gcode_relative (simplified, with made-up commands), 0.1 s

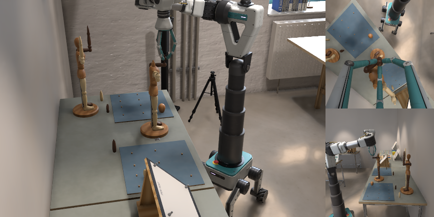R 514 -151 385, -1 2 -100, 34 94 1, 16, tips 0 -15 199, 13 7 199, -11 7 199. Base. Camera 1920 975 1050, -69 -56 -47, -63 78 0

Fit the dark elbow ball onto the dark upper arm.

G91 G1 X0.3 Y0.2 Z-2.7 A0.0 B0.0 C0.0 S0.6
